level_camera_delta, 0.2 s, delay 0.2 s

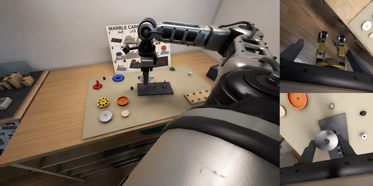R 27 311 409, 0 100 0, -2 0 100, 57. L -288 116 21, 0 100 0, 70 0 72, 110. Base. Head -46 46. Camera 1230, 0 72 70, 100 0 0

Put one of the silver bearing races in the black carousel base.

R518499529500495500490 L500500500 B500500500
